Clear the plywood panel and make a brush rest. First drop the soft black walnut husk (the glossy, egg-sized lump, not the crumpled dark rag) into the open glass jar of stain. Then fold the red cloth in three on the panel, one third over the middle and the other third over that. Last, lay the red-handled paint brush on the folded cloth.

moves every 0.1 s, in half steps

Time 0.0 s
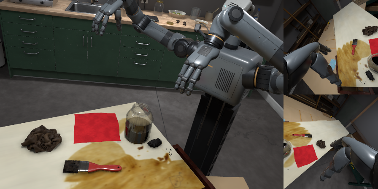C532 R476589512500600500434500425096t517487622i529606624m506607625r482607621e515599591 L554595427500600500566501575096t517513622i529394623m506393625r482393621e647577408

Lm500501500r500501500
L500518506t500495502i499506501m500506500r501506500
L499548516501498503500t500492501i499508501r501507500
L495580528505496506500t500491502i500504501m500502500
L495602536506496506500t500496500i500502500m500502500
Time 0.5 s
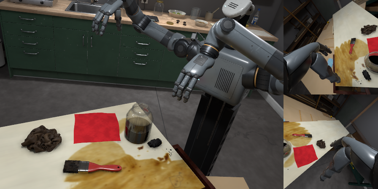C532 R476589512500600500434500425096t517487622i529606624m506607625r482607621e515599591 L553607432497600501565501576089t517505624i528400625m506398625r483400621e647581407

L496612541505496506500t500498500i500503500m500505500r500504500
L495616542505494506500m500505500
L495614542506494506500t500494501i500502500m500501500
L496614541506496506500t500499500m500502500
L494612540506496506500
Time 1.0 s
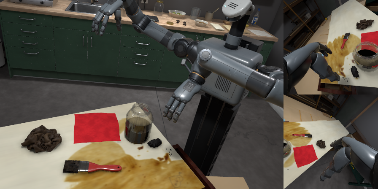C532 R476589512500600500434500425096t517487622i529606624m506607625r482607621e515599591 L551639443491599506561500579081t517501624i528404625m506403625r483403621e643592404

L493610536505494506500
L491602529503496503500
L488592524t500501500
L486586519
L484584516
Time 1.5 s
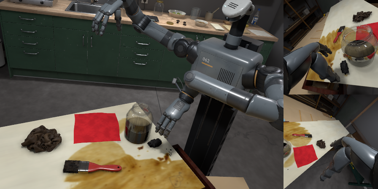C532 R476589512500600500434500425096t517487622i529606624m506607625r482607621e515599591 L548665450489599508559500581083t517503624i528404625m506404625r483403621e634604405

L486576512
L487564508
L492542506
L497518503
hold
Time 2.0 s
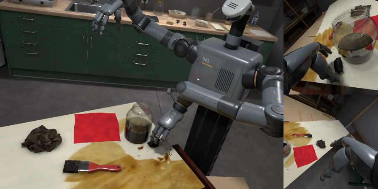C532 R476589512500600500434500425096t517487622i529606624m506607625r482607621e515599591 L545677451489599508559500581083t517503624i528404625m506404625r483403621e629611407

hold
L500502500
L491520501
L484538503
L484542503
L489538503
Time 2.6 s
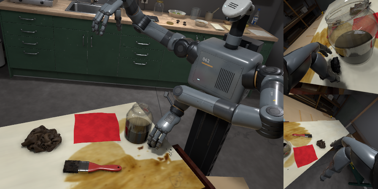C532 R476589512500600500434500425096t517487622i529606624m506607625r482607621e515599591 L543683452489599508559500581083t517503624i528404625m506404625r483403621e626615408

L495534503
L497530503
L499518502
hold
hold
Lt500497500i500502500m500503500r500503500
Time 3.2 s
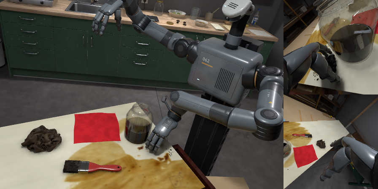C532 R476589512500600500434500425096t517487622i529606624m506607625r482607621e515599591 L542689452489599508559500581083t517503624i528404625m506404625r483403621e625618409

Lt500495500i500505500m500505500r500505500
Lt500495500m500505500r500505500
Lt500495500i500505500m500505500r500505500
Lt500495500i500505500m500505500r500505500
Lt500495500i500505500m500505500r500505500
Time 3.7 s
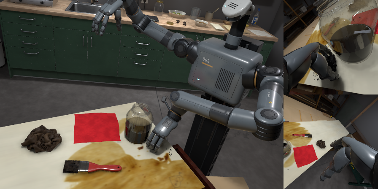C532 R476589512500600500434500425096t517487622i529606624m506607625r482607621e515599591 L542689452489599508559500581067t517495624i527412625m506412625r484411621e625618409

Lt500496500i500505500m500505500r500505500
Lt500496500i500505500m500505500r500505500
Lt500496500i500505500m500505500r500505500
Lt500496500i500505500m500505500r500505500
Lt500496500i500505500m500505500r500505500
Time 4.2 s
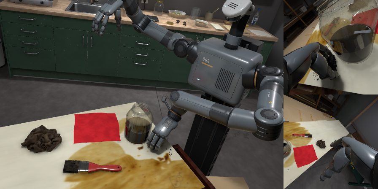C532 R476589512500600500434500425096t517487622i529606624m506607625r482607621e515599591 L542689452489599508559500581057t517491624i527418625m506418625r484419621e625618409

Lt500495500i500505500m500505500r500505500
Li500505500m500505500r500505500
Lt499500500i500505500m500505500r500505500
Li500505500m500506500r500505500
Lt500499500i500505500r500505500
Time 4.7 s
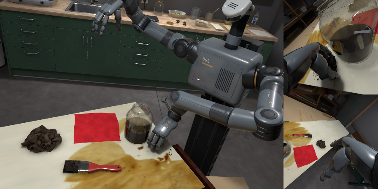C532 R476589512500600500434500425096t517487622i529606624m506607625r482607621e515599591 L542689452489599508559500581055t516494624i526422625m506423625r485427621e625618409

Lt500499500i499505500m500506499r500505500
Li499506500m500506499r500505500
Lm500506499r500505500
Lt500498500i499507499m500506499r500505500
Li499507499m500506499r500505500
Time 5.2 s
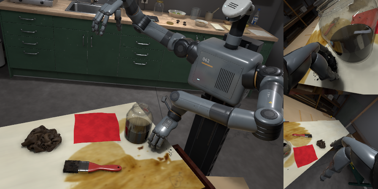C532 R476589512500600500434500425096t517487622i529606624m506607625r482607621e515599591 L542689452489599508559500581053t516497623i526427625m506428625r486434621e625618409

Li499507499r500505500
Lm500505500r500505500
Li499506500m500505500r500505500
Li500501500m500506500r500505500
Lm500507499r500505500
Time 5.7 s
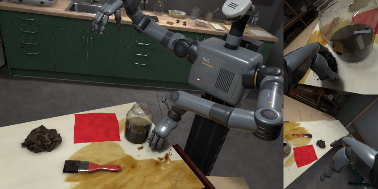C532 R476589512500600500434500425096t517487622i529606624m506607625r482607621e515599591 L542689452489599508559500581051t516498623i526429625m506431626r486442621e625618409

Lm500507499r500505500
Lt501493500i500505499m500503498r500496500
Lt501488501i499507499m500504498
Lt501484500i499509498m500505498
hold
Li499508498
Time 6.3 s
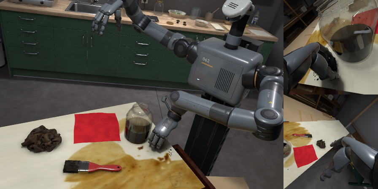C532 R476589512500600500434500425096t517487622i529606624m506607625r482607621e515599591 L542689452489599508559500581045t517494623i525432625m506433625r486440621e625618409

Lt501485499i499509498m500506498r500502500
hold
Lm500507498r500502500
L501496498t500486500i499509499r500502500
L506478495
L511456493t501485500m500507499
L516438490i499509498r500501500
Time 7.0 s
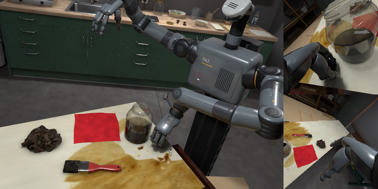C532 R476589512500600500434500425096t517487622i529606624m506607625r482607621e515599591 L543683451489599508559500581043t516493624i525434625m506434625r486442621e626615408

L518426491t501484499m500507498r500502500
L518416491500500500500i499510498m500508498
L516410490t501484499r500502500
L513404492t501484499m500508498e525460493
L509402492t501483499i499510497r500502500e523462495
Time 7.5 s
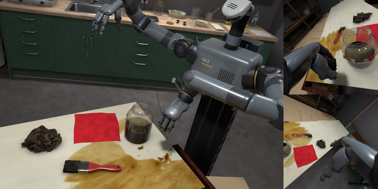C532 R476589512500600500434500425096t517487622i529606624m506607625r482607621e515599591 L547659449489599508559500581040t516492623i525436625m506436626r487444621e633604405

L505398497e513456500
L496398501m500508497
L476414509
L455430517m500507498
L436462524500500500500i499509498
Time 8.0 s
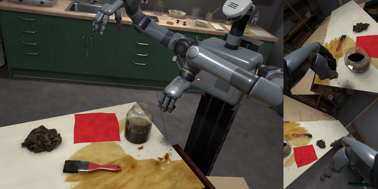C532 R476589512500600500434500425096t517487622i529606624m506607625r482607621e515599591 L542636451489599508559500581037t516491623i525438625m506438626r487446621e631593407

L424488528t502483499m500507498r500501500
L421506532
L423512530t502483499i499509498m500508498
L433512527r500501500
L445508522t502482498i499510497r500502500
